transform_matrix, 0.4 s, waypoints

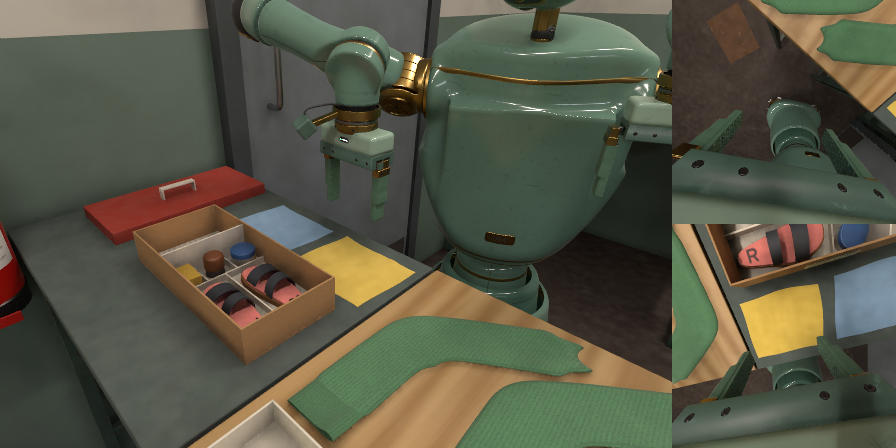R 428 -239 127, 0 0 -100, -45 -89 0, 88. L 370 161 183, 0 0 -100, 0 -100 0, 110. Base. Camera 1007 -47 414, -82 -32 -47, -36 93 0
right matrix: 0.895 -0.447 0.002 0.428 -0.447 -0.895 -0.002 -0.239 0.003 0.001 -1.000 0.127; gripper: 0.088
left matrix: 1.000 0.002 -0.001 0.370 0.002 -1.000 0.001 0.161 -0.001 -0.001 -1.000 0.183; gripper: 0.110
base: 0.000 0.000 0.000

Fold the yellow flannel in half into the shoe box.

right matrix: 0.895 -0.446 0.002 0.428 -0.446 -0.895 -0.003 -0.239 0.003 0.001 -1.000 0.118; gripper: 0.048
left matrix: 1.000 0.002 -0.001 0.370 0.002 -1.000 0.001 0.162 -0.001 -0.001 -1.000 0.183
